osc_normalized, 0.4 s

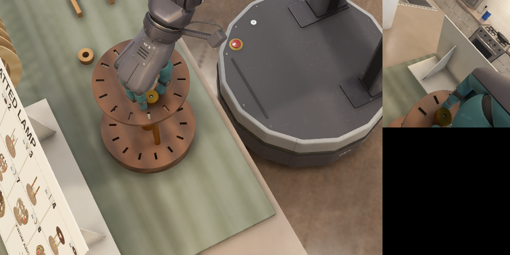R 680 327 1169, -4 3 -100, 94 34 -3, 11, tips 17 27 122, 15 70 123, 6 35 81, -8 30 74, -17 32 65. Base. Camera 835 809 2163, -17 -37 -91, -90 44 -1

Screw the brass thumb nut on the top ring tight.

[0.000, 0.000, 0.000, 0.000, 0.000, 0.000, 1.00, -0.095, 0.068, -0.001, 0.085, -0.060, -0.007, 0.000, 0.000, 0.000, 0.000, 0.000, 0.000, 0.000, 0.000, 0.000, 0.000, 0.000, 0.000]
